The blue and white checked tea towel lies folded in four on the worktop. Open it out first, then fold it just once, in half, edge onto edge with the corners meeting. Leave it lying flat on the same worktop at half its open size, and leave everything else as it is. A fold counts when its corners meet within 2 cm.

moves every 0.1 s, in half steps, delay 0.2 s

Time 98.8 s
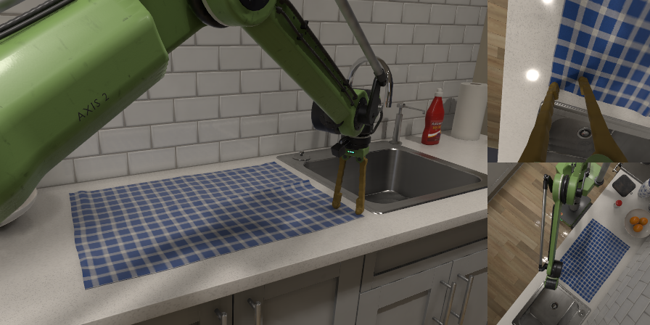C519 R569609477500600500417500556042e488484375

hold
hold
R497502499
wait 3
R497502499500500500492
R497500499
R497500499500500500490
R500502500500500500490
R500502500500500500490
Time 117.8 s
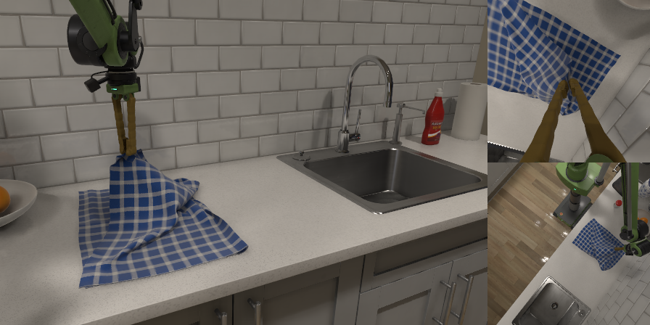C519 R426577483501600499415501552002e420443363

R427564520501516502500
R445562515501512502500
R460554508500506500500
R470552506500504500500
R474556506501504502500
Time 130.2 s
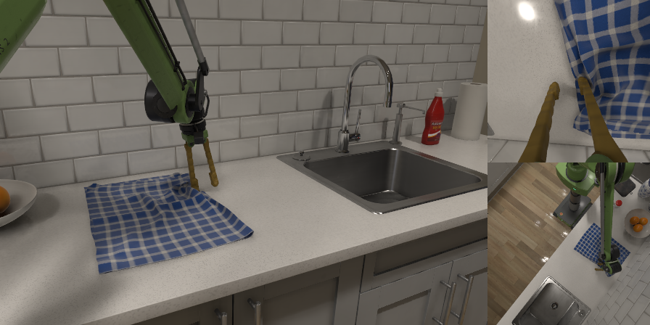C519 R476607504515598508413517454040e440467384

hold
R499500498
hold
R499500498
R497500499
R497502499
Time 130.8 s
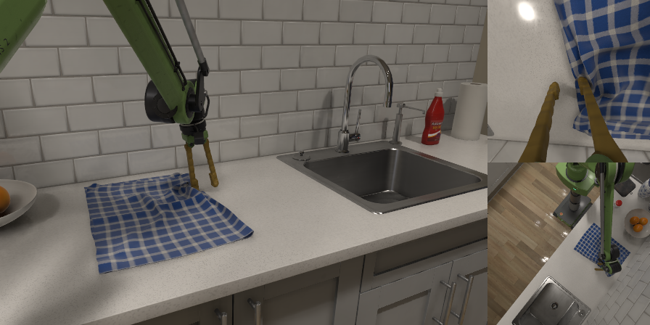C519 R476607504515599508413517454040e440467384

hold
R499500498
hold
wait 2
R503500501
R511500504
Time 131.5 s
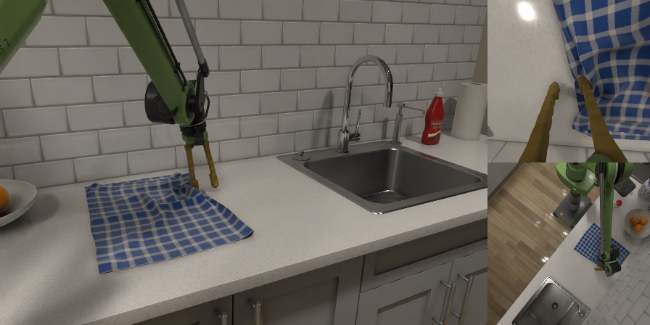C519 R476608504515599508413517454040e440467385

R519500507
R521500507
R521500507
R521500507
R521500507
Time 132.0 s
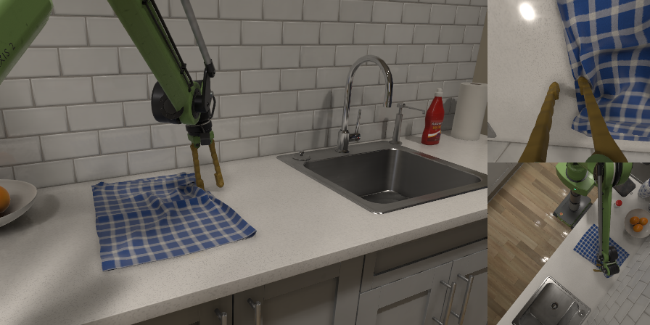C519 R481608506515599508413517454040e443469385

R520500508
R514500506
hold
R502500499
hold
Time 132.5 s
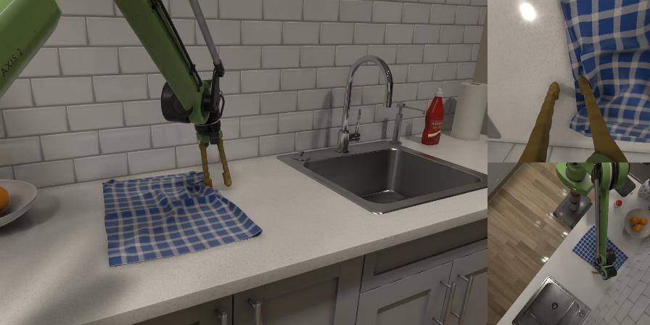C519 R486608507515599508413517454040e445471386

hold
hold
R497484499
R497468499
R489458501499500503500
R478456504498502505497
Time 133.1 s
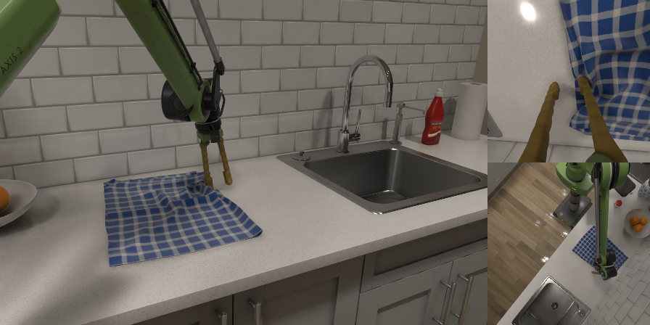C519 R486605507515599508413517454040e444469385

R457466507494506512500
R438480510492510520496
R443490512491508518500
R461492507493504512500
R479494501497502508500
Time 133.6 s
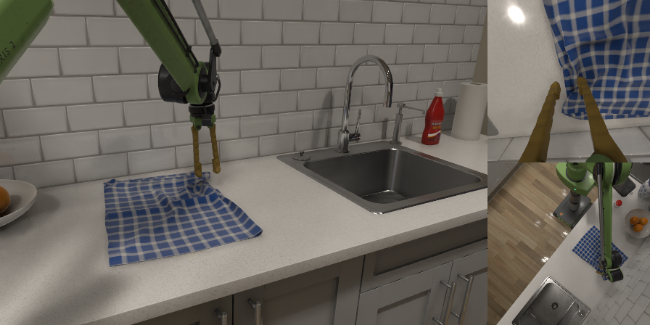C519 R475598510504600501409504458036e442469386

R491498500
hold
hold
R502508490500502500500
R507522483500504500500
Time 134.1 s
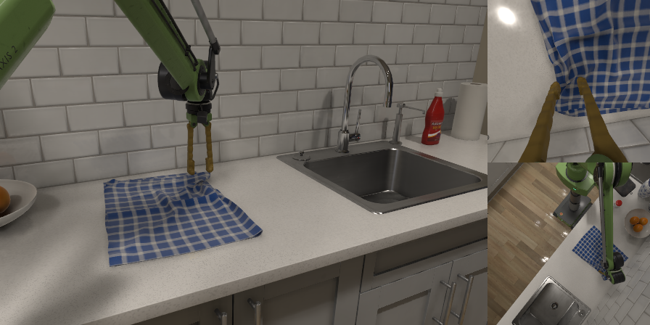C519 R472597510500600500409500459036e442470386

R508532480500506500500
R507534481500506500500
R503534488
R500528496
R499516498
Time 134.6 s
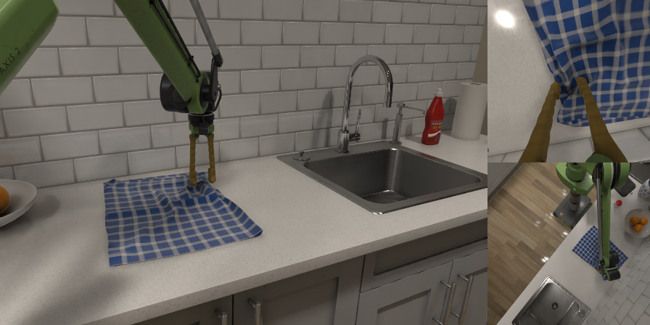C519 R474606506500600500407500463036e444471387

hold
hold
hold
R497498499500500500491
R498496496500500500482
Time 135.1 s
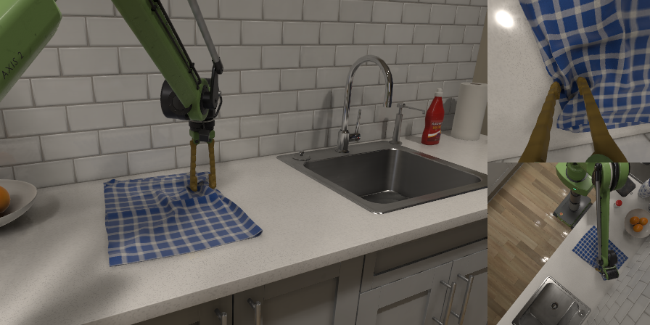C519 R474608506500600500407500463036e444472387

R497498499
R498498501500500500479
hold
R499496498500500500493
R499496498500500500495
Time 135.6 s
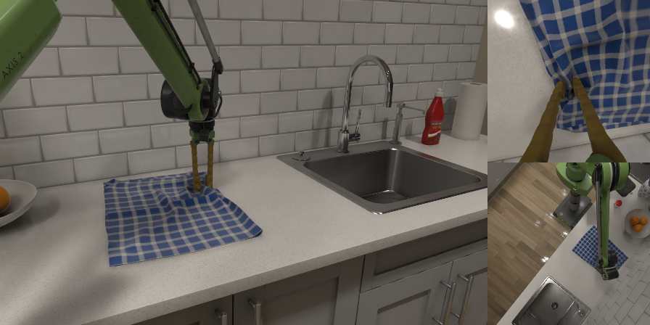C519 R474608506500600500407500463008e444472387

R497498499
hold
hold
hold
hold
R498498501
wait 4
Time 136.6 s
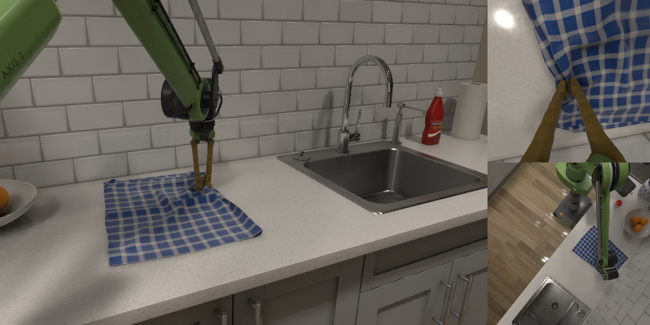C519 R474607506500600500407500463002e444472387

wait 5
R501486502
R505472506
R507466510
R511466513
R518470518
R521478521
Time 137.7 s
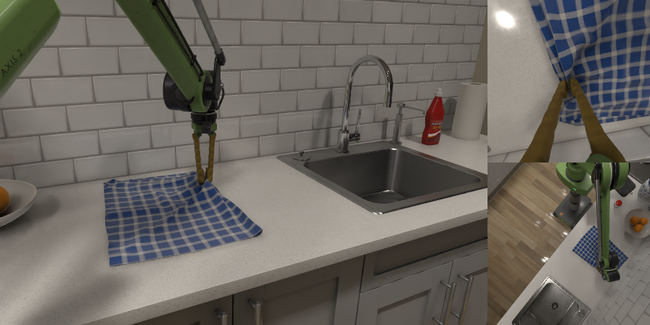C519 R476601508500600500407500463002e444471386

R522484523
R520488519
R511492510
hold
hold
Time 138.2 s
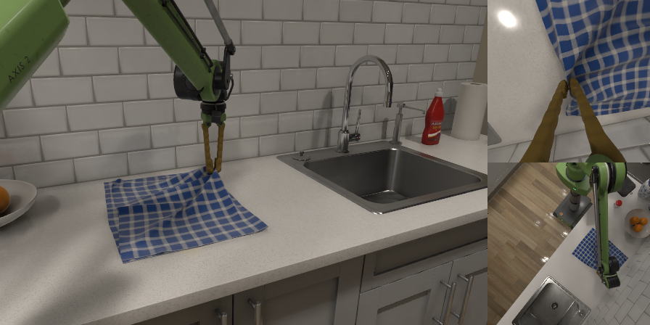C519 R482597513500600500407500463002e447474388

hold
hold
hold
R499510498
R499522498
R501528497
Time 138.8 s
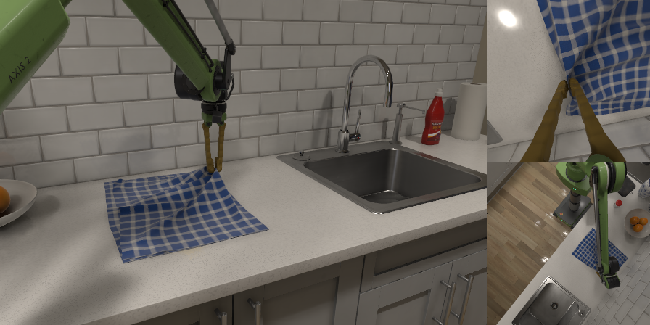C519 R482598513500600500407500463002e447474388

R501528497
R501528497
R501524497500500500532
R501514497
hold
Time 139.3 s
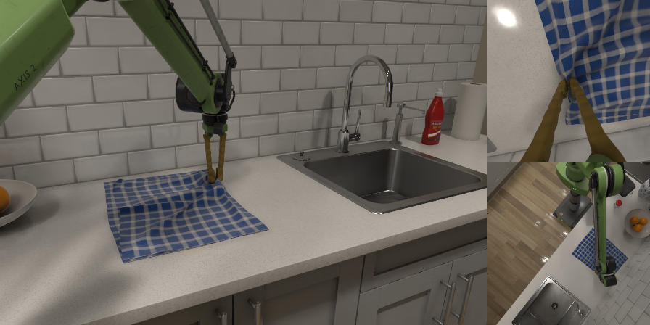C519 R483606512500600500407500463002e448478390

R501498502
R501496502
R503496501
R503492501
R503480501
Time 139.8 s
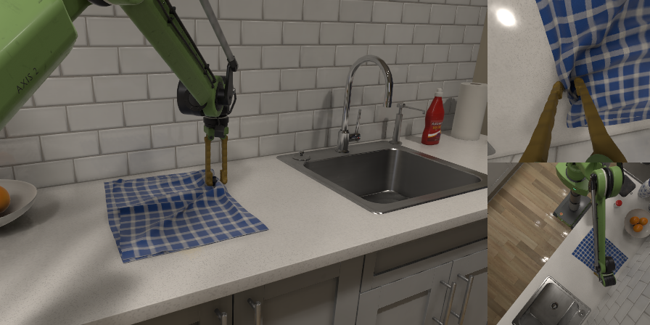C519 R484606513500600500407500463034e448478390

R500466500
R491450500
R478446500502504499500
R448464498504512503500
R419484497506518504503
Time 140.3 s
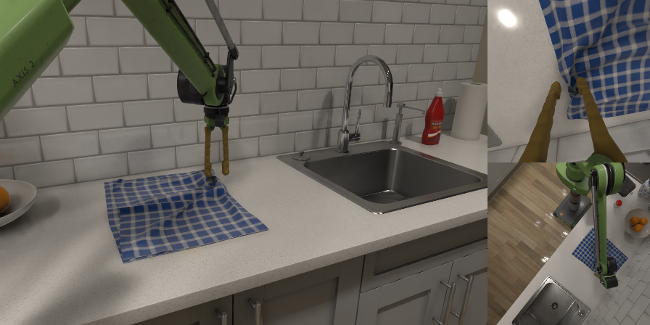C519 R481596513500600501406500465034e447474388

R404496500507522505503
R401500497507522505500
R401502497507522505500
R399502498507522505500
R398502496505522506500
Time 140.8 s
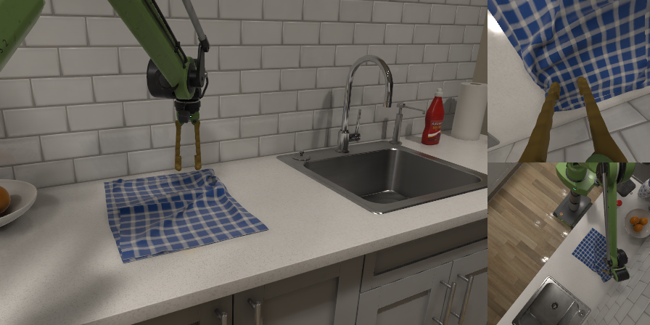C519 R458596512496600507402498482037e437466384

R401502497505520506500
R403502498507520505500
R411502496507518505503
R431500495504514505500
R453500498503510505500
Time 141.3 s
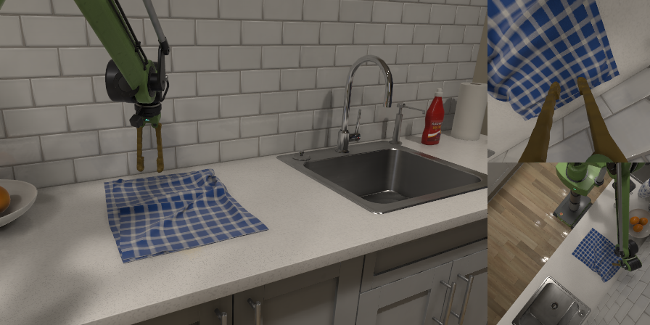C519 R432597512494599514400494502037e426462382

R475500499502506504500
R490498498
hold
hold
hold
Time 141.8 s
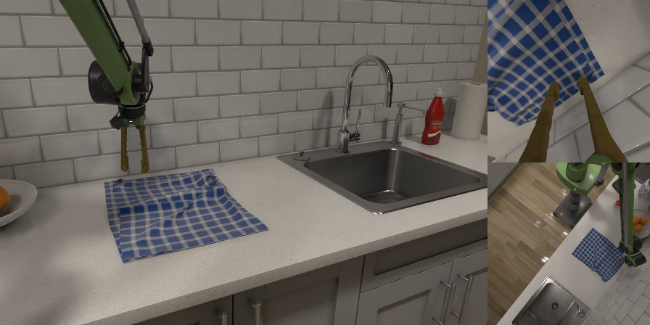C519 R426597512493598516401492506040e424461381

hold
R513498509499496498500
R532500520501490497503
R555500536504486498500
R573500545503482496505
R584500550505478496500
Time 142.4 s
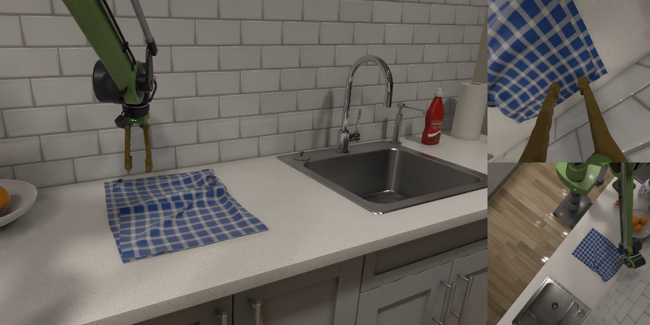C519 R433597516493598516400493500043e427464384

R588502553505476496500
R589498555505476496500
R590500557506478495504
R583500553506480495500
R578498547506480495500
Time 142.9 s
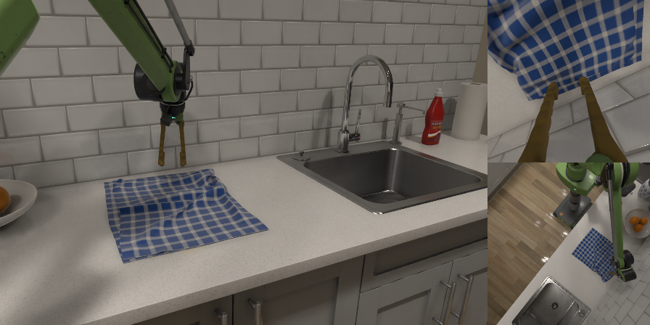C519 R454598529492598517402496480046e438477391

R562500537505484496500
R539500526503488496500
R519498513
hold
hold
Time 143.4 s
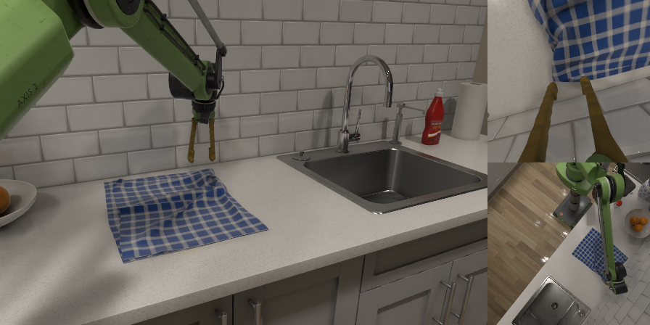C519 R471598540492598519406499466049e445487396

hold
hold
hold
R503508496500504500500
R511520495501508502500
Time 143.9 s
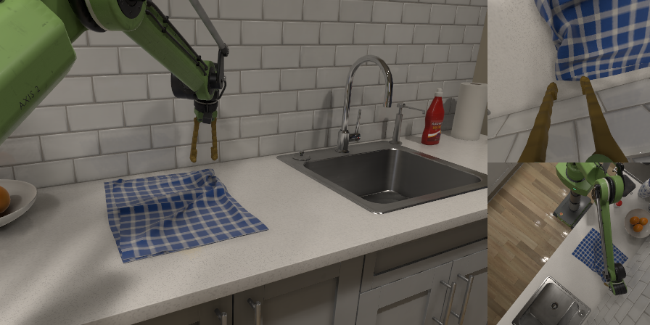C519 R472598540493598519406500466049e445487396

R514530493501508502500
R512534492501508502500
R505532496500506500500
R501524497
R499514498
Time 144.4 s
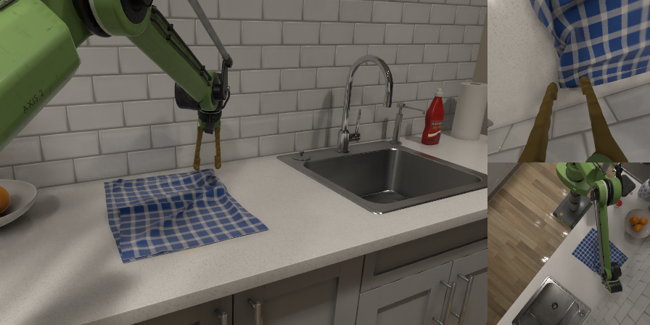C519 R475606538493598520404499472049e446489397

hold
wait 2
R497498499500500500491
R499498498500500500481
hold
R498496501500500500471
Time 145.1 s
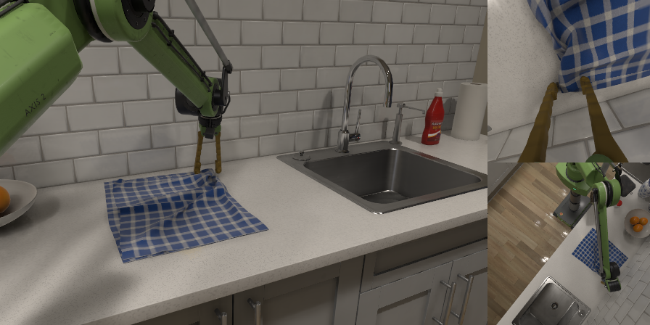C519 R475608538493598520404499472046e447490397

R497496499
R497498499500500500490
R499498498500500500490
R498498501500500500490
R497498499500500500490
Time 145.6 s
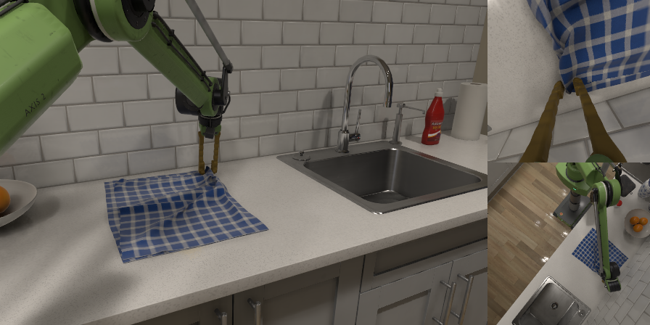C519 R475608538493598520404499472020e447490397

R499498498500500500491
R499498498500500500495
R498498501500500500494
R497498499500500500495
hold
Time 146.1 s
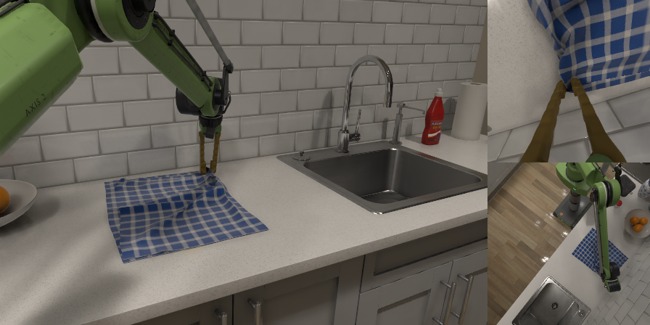C519 R475608538493598520404498472006e447490397

R499498498502500499495
hold
R497498499499500498500
hold
hold
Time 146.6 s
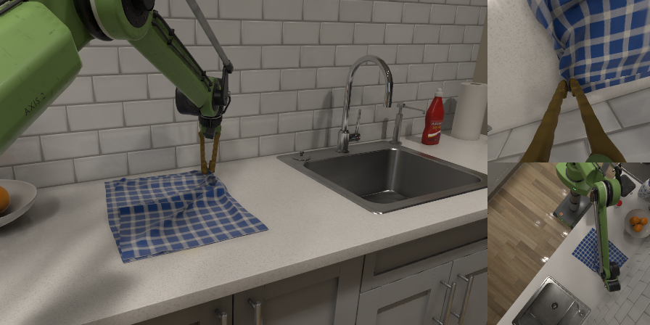C519 R475608538493598520404499472002e447490397

hold
R496490506
R494482512
R493480517
R492482520
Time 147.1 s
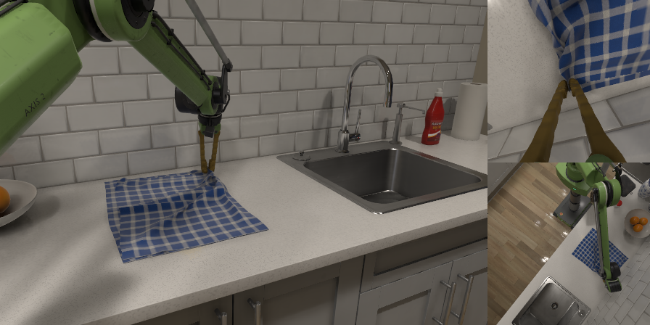C519 R475606539493598520404499472002e446491397

R491490522
R489494523
R491498522
R492498520
R494496512
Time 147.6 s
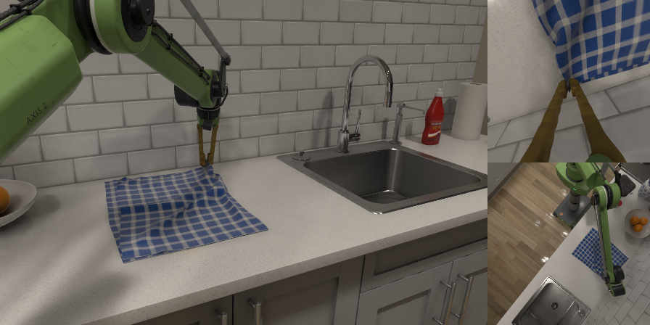C519 R472604546493598519404499472002e445496400

hold
hold
hold
hold
hold
hold
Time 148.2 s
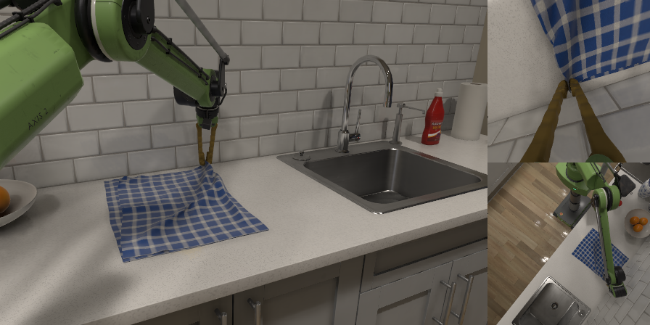C519 R472603547493598520404499472002e445498401

hold
hold
hold
hold
hold
hold
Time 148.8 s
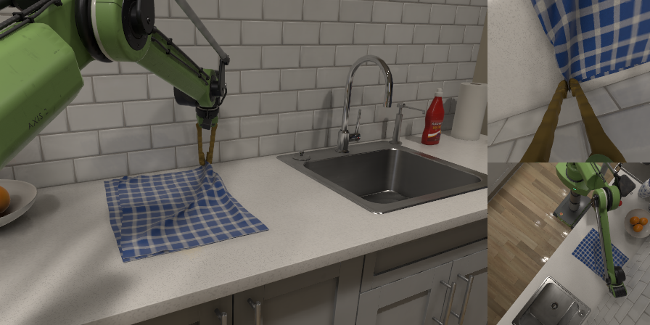C519 R472604547493598520404499472002e445498401

hold
hold
hold
hold
hold
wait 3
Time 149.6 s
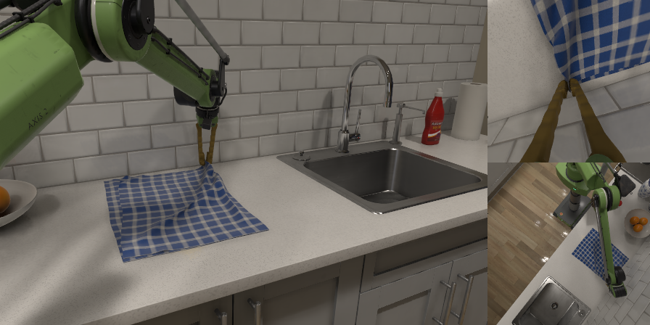C519 R472604547493598520404499472002e445498401

hold
hold
hold
hold
hold
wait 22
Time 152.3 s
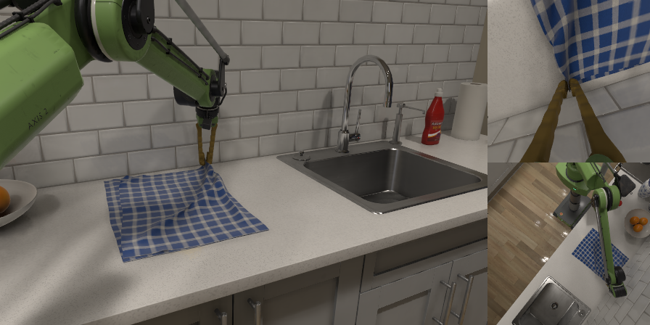C519 R472604547493598520404499472002e445498401

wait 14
R495506498
R494514496
R494516496
R494514496500500500534
hold
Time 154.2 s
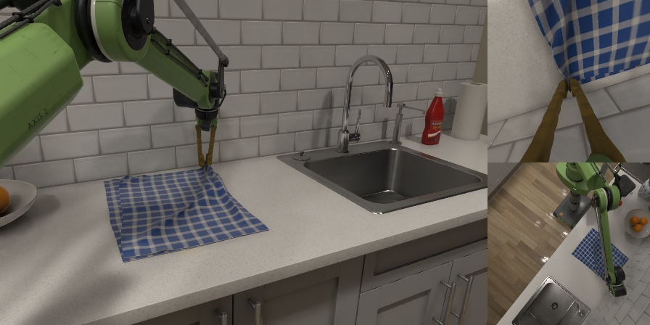C519 R472606546494598520404499472002e445498401

hold
hold
hold
hold
hold
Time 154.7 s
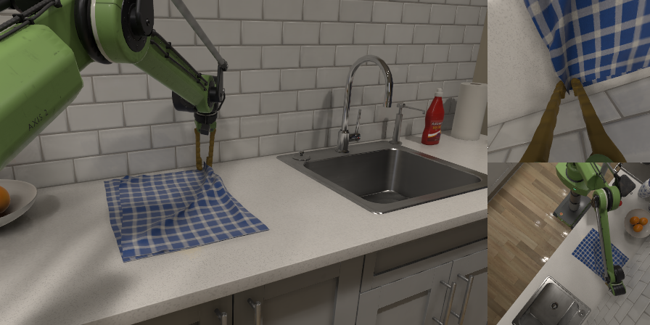C519 R471607546494598520404499472024e445498401

hold
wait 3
R497496499
R499492498
R499478498
R498462496
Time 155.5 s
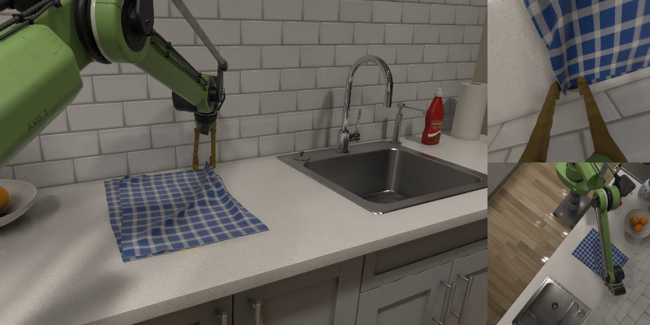C519 R471607546494598520404499472036e445498401

R489450490501500502500
R473450482
R446468471503496501500
R420490463505494502503
R405500459506496504500
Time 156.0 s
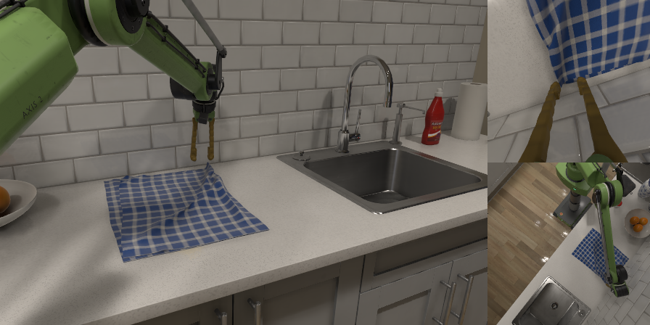C519 R468597543493598521404499472036e442487396

R403502460505496502504
R403504460505494502500
R405504459504494505500
R404502457504494505500
R405502459504494505503
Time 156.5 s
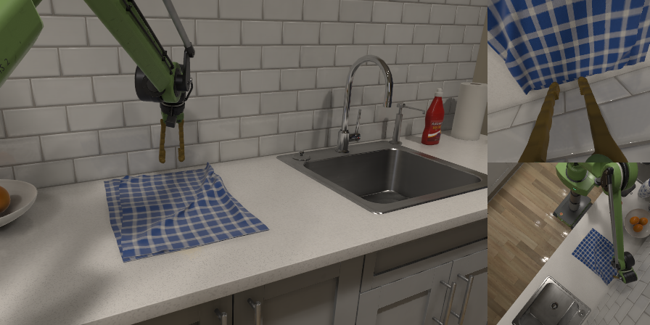C519 R443598533490596526406499467040e431472389

R405504459504496503500
R415504461504496503500
R433502472504496503500
R453500481
R477500489501498502500
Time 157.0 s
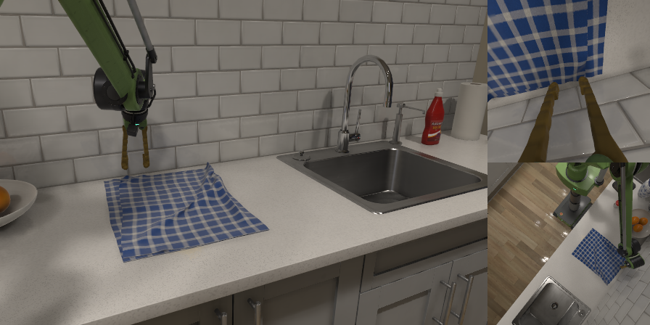C519 R419599523486594530407498463043e422464384

hold
hold
hold
R499508498495500498500
R499518494490500498500
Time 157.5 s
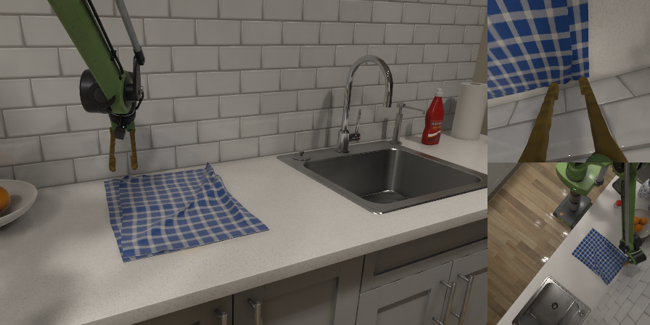C519 R415599521485594531408497462043e421463383

R499530494488500497500
R500534491484500494500
R500530491485500496500
R499524494489500496500
R500512496495500498500
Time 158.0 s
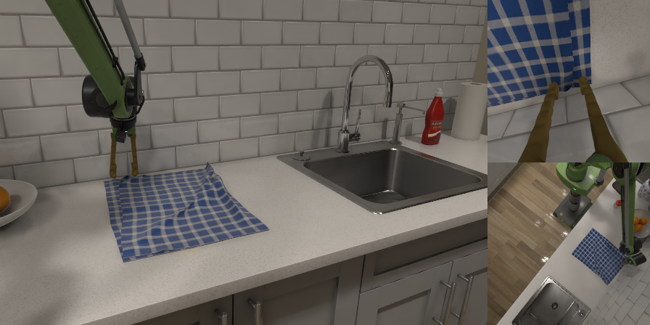C519 R415607519487597520407496462043e420469388

hold
hold
hold
hold
hold
hold
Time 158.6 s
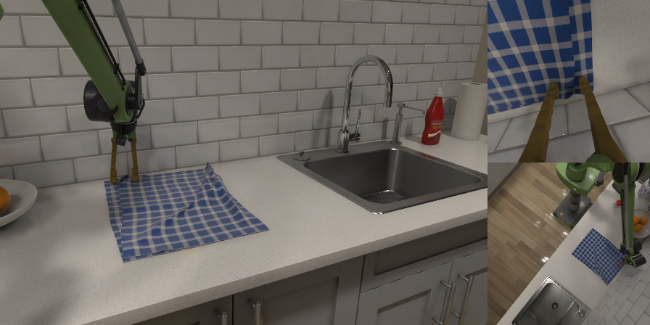C519 R415608519488598517407495462043e420471389

hold
R499500498
hold
R497500499
R497500499
R499502498
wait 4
R497502499500500500493
R498500496
R498500496498500501490
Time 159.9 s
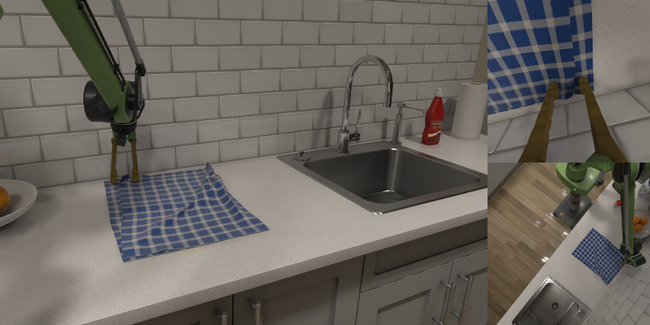C519 R415609519488598518407496462043e420471389

R497500499
R498500501500500500490
R497502499500500500490
R497500499500500500490
R496500502500500500490
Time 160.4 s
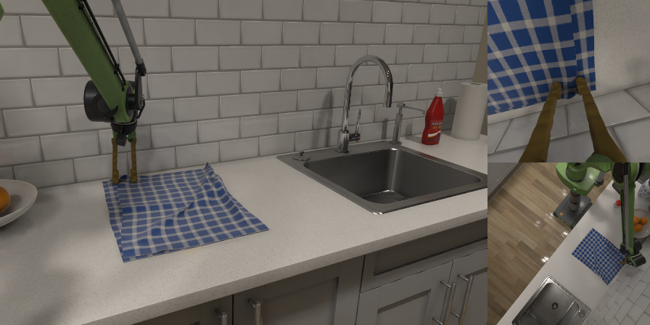C519 R416608518488598517407496462025e420471389

R496500500500500500490
R496500497
R499500498500500500495
R500500500500500500495
hold
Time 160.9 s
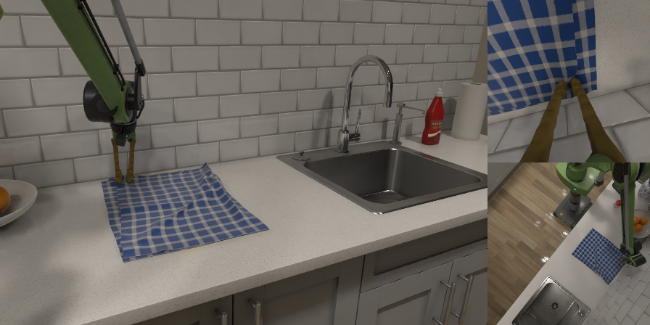C519 R415609518488598517407496462008e420471389

hold
hold
R497502499
hold
hold
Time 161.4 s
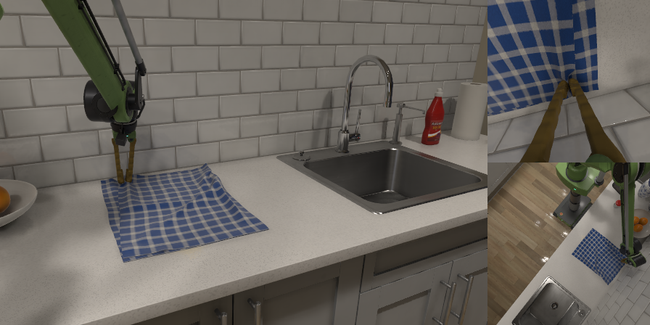C519 R415608518488598517407495462002e420471389

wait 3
R496488497
R494476496
R491470495
R491472495
R495482498
R497492499
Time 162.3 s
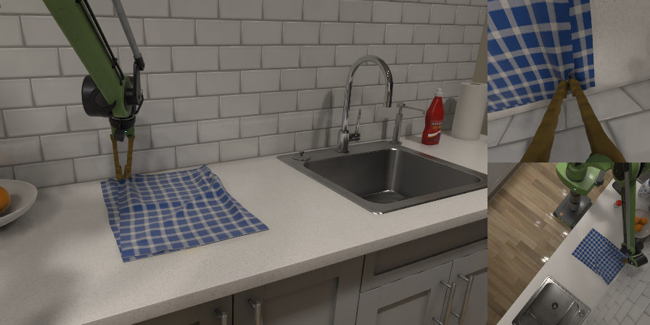C519 R414604518488598517407495462002e420468387

hold
hold
hold
hold
hold
